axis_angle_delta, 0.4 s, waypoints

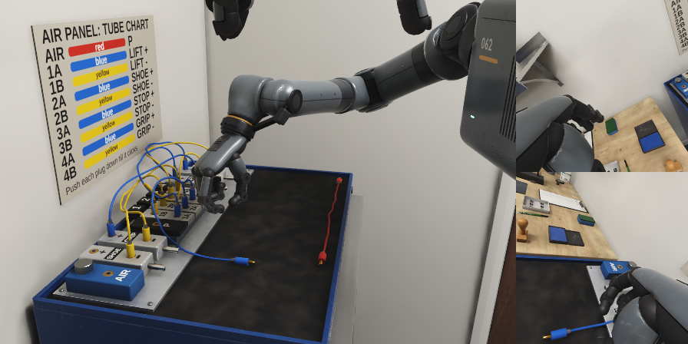R 527 -117 91, -14 16 -98, 80 60 -2, 6, tips 17 30 108, 25 62 109, 6 44 75, -13 40 67. L 421 332 441, 0 0 -100, -100 0 0, 96, tips 17 13 122, 29 -106 123, 6 -107 125, -18 -107 121. Base. Camera 460 652 453, 1 -94 -35, -100 -1 0

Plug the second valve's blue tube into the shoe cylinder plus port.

right position: -1.4 2.1 -6.5; rotation: 0.29 0.59 0.75 18.4; gripper: 0.6; thumb: 0.0 0.0 0.1; index: 0.0 0.1 0.0; middle: 0.0 0.0 -0.1; ring: 0.0 0.0 0.0
left position: 0.0 0.0 0.0
base: 0.0 0.0 0.0
